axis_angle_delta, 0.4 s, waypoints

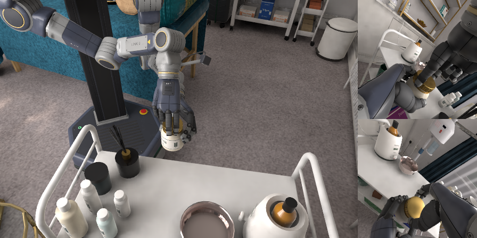R 533 137 735, 0 0 -100, 92 -40 0, 54, tips 16 13 124, 24 81 125, 6 81 125, -10 42 57, -22 41 52. L 531 134 696, 62 -73 -27, -77 -64 -4, 61, tips 14 -13 124, 21 -88 125, 4 -90 125, -12 -88 122, -27 -85 109. Camera 1054 -61 1287, -67 28 -69, 37 93 1

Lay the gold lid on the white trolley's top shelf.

right position: -0.1 0.1 0.2; rotation: 0.00 0.00 1.00 27.7; gripper: 3.7; thumb: 0.3 4.7 -1.6; index: -0.2 -2.6 -0.5; middle: 0.0 -2.6 -0.8; ring: 0.0 0.1 -0.1; little: 0.0 0.1 -0.2
left position: -0.1 0.0 0.1; rotation: 0.02 -0.01 -1.00 17.2; gripper: 4.6; thumb: 0.4 -5.4 -2.2; index: -0.2 3.5 -0.6; middle: 0.1 2.0 -0.4; ring: 0.2 0.9 -0.1; little: 0.0 0.0 0.0
